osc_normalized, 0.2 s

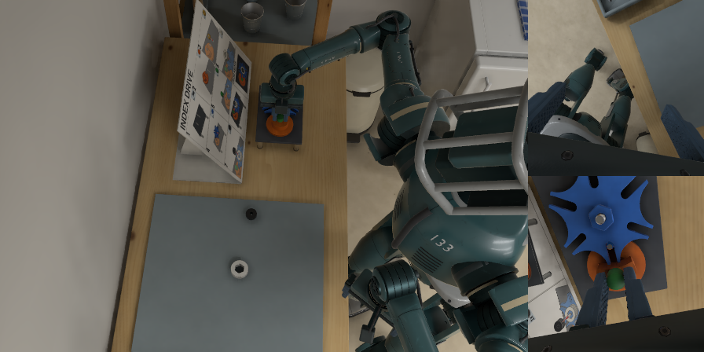R 231 -491 101, 0 0 -100, -92 39 0, 19. L 273 117 289, 0 0 -100, 50 -87 0, 110. Base. Camera 606 316 1460, -18 -42 -89, -94 34 3

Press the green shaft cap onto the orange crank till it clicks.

[0.001, 0.000, 0.028, 0.000, 0.000, 0.000, 0.83, 0.000, 0.000, 0.000, 0.000, 0.000, 0.000, -1.00, 0.000, 0.000, 0.000]
